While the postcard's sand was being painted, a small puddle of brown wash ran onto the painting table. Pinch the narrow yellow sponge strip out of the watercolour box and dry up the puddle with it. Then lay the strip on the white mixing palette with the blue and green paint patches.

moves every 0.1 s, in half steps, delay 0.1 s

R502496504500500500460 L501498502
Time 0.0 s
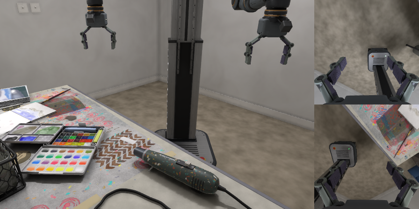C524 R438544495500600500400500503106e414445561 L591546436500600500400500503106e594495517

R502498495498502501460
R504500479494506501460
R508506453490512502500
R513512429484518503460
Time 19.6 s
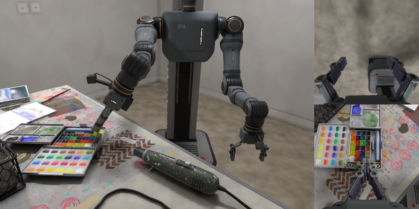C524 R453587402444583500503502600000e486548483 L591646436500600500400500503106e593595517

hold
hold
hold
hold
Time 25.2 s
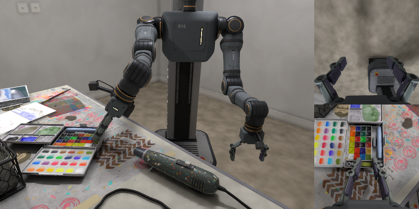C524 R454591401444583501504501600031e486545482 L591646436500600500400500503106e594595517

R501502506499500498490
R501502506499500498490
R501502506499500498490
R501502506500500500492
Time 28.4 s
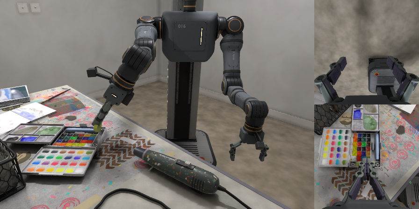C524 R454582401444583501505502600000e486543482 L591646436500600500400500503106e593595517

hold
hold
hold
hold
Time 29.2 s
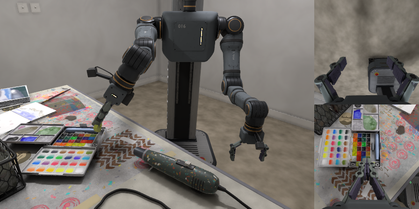C524 R454582401444583501505502600000e486543482 L591646436500600500400500503106e593595517

hold
hold
hold
hold
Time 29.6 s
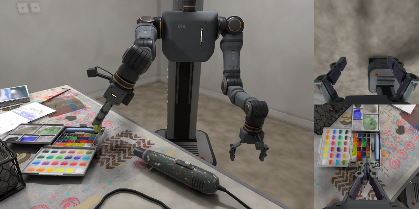C524 R454582401444583501505502600000e486543482 L591646436500600500400500503106e593595517

hold
hold
hold
hold
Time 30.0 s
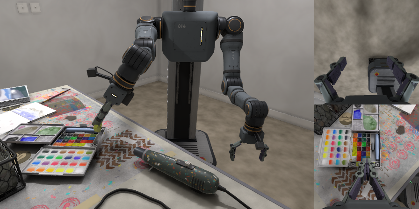C524 R454582401444583501505502600000e486543482 L591646436500600500400500503106e593595517

hold
hold
hold
hold
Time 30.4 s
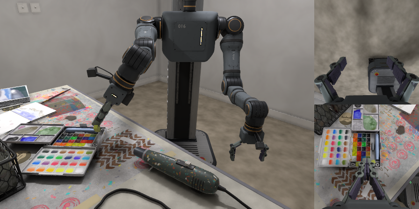C524 R454582401444583501505502600000e486543482 L591646436500600500400500503106e593595517

hold
hold
hold
hold
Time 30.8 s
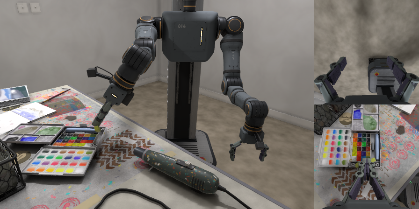C524 R454582401444583501505502600000e486543482 L591646436500600500400500503106e593595517

hold
hold
hold
hold
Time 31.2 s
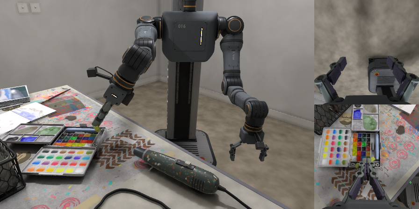C524 R454582401444583501505502600000e486543482 L591646436500600500400500503106e593595517

hold
hold
hold
hold
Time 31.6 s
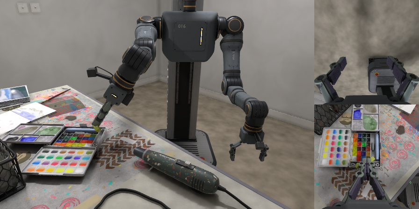C524 R454582401444583501505502600000e486543482 L591646436500600500400500503106e593595517

hold
R490496513502494499500
R479496522504488498500
R462496538504478498500
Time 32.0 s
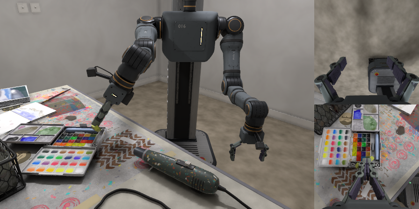C524 R453581401444583501503501600000e486544482 L591646436500600500400500503106e593595517

R449496553503468501500
R437494565501462502500
R431492572501458502500
R427490573501456502500
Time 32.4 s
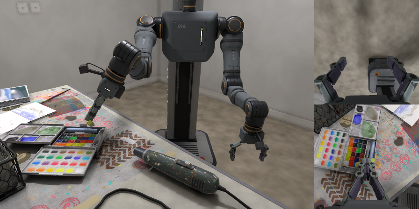C524 R445581409445583491485501599000e482562488 L591646436500600500400500503106e594595517

R427490573501456502500
R426490571501456502500
R426490571503456501500
R426490570503456501500
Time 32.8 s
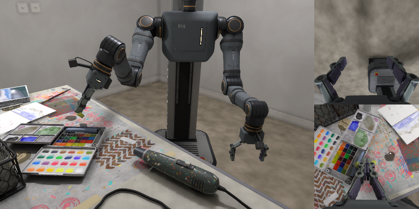C524 R433579421449583477461501592000e469576500 L591646436500600500400500503106e594595517

R426492570503456501500
R426494571500456500500
R515498489500508500500
hold
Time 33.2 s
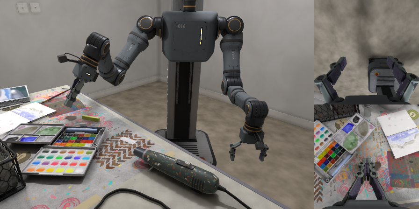C524 R420579432455582465440500580000e447579516 L591646436500600500400500503106e594595517

hold
hold
R507496501 L499496503
R498498505
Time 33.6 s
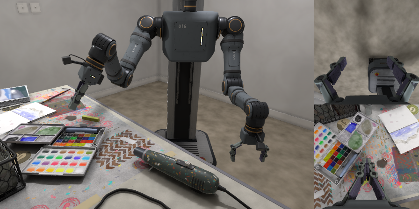C524 R427579426451583472450500587000e457579509 L591647436500600500400500503106e594595517

R501500502 L499494503
Re503494503 L503490501e500488496
Re503488507 L503480501e500478496
Re503480512 L503470501e501468497
